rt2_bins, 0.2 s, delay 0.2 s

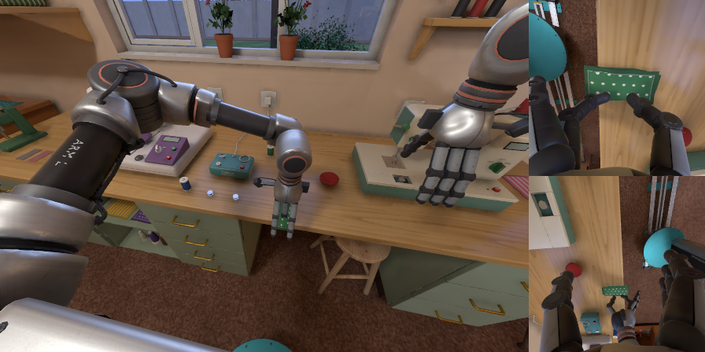R 477 -261 456, 0 0 -100, -100 0 0, 126, tips 0 -75 145, 23 74 146, 0 74 147, -23 74 147. L 489 14 250, 13 0 -99, 99 -1 13, 23, tips 0 23 143, 23 -98 133, 0 -17 144, -23 -98 133. Base. Camera 132 16 712, 72 13 -68, 18 -98 0

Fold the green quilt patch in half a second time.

0 128 128 128 128 128 128 0 128 128 128 128 128 128 128 128 128 128 128 128 111 129 121 127 86 129 178 128 128 128 128 128 128 128 128 128 128 128 128 128 128 128
